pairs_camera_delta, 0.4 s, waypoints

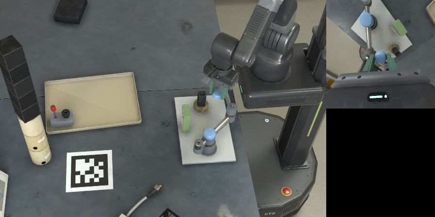R 188 -54 1820, -2 61 79, -83 -45 33, 35. Base. Camera 2353, 1 -61 -79

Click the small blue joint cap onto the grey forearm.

position x=+20 y=+11 z=+2 rotation rx=-0.3 ry=+0.4 rz=-0.3 grip=-35 | base forward=+0 left=+0 turn_left=+0.0
